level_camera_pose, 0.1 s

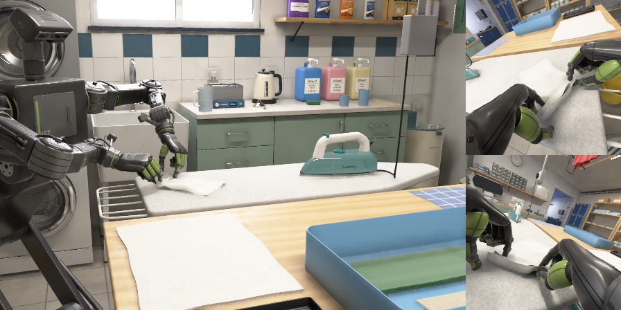R -240 439 1439, 54 80 24, 83 -48 -28, 0, tips 16 41 122, 16 56 123, 7 44 71, -10 40 62, -21 40 56. L -218 447 1550, -18 95 -24, -82 0 58, 29, tips 15 -17 124, 15 -77 126, 6 -44 74, -10 -40 66, -21 -39 60. Camera 462, 0 24 97, 100 -1 0
R440610610554580524583452472000t500500500i500500500m500500500r500500500l500500500 L445612637482595476418500558029t500500500i500500500m500500500r500500500l500500500

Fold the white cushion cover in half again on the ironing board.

Rt499500500i500499500m500500498r500500498l500500498 L445612639482595476418499558026t500499500i499502500r500500499l500500501
